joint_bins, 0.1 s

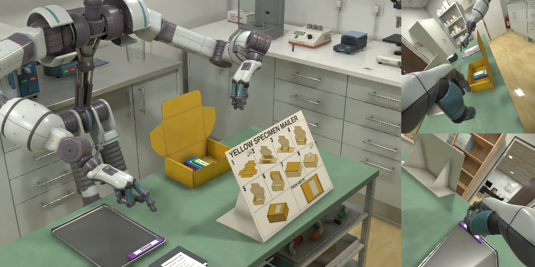R joints 106 69 -113 93 63 -17 30, 785 -445 969, 25 7 -97, 93 25 26, 0, tips 45 96 117, 40 136 149, 8 50 80. L joints 57 52 -30 105 91 -80 -35, 651 247 1082, 2 -8 -100, -32 94 -9, 44, tips 21 -26 153, 30 -90 155, 6 -90 154. Torso joints 528. Base. Camera 1962 -1329 1905, -63 65 -42, 72 69 -2

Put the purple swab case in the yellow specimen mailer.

114 127 138 125 92 127 163 0 128 128 128 128 128 128 128 128 128 127 128 128 128 128 128 128 94 128 128 128 128 128 128 128 128 128 128 128 128 128
